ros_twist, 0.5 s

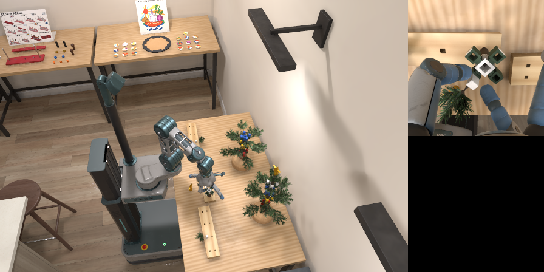R 408 -117 116, 1 4 -100, -70 -72 -3, 24, tips 0 -21 157, 118 0 143, 0 21 157, -118 0 143. Base. Camera 303 -984 1665, 7 63 -77, 99 -12 -1

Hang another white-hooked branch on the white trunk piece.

twist: {linear: {x: 0.019, y: 0.023, z: 0.103}, angular: {x: 0.00, y: 0.00, z: 0.00}}
gripper: {position: 0.024}
thumb: {thumb_x: 0.000, thumb_y: 0.000, thumb_z: 0.000}
index: {index_x: 0.008, index_y: 0.000, index_z: -0.006}
middle: {middle_x: 0.000, middle_y: 0.000, middle_z: 0.000}
ring: {ring_x: -0.002, ring_y: 0.000, ring_z: -0.003}
cmd_vel: {linear: {x: 0.000, y: 0.000}, angular: {z: 0.000}}
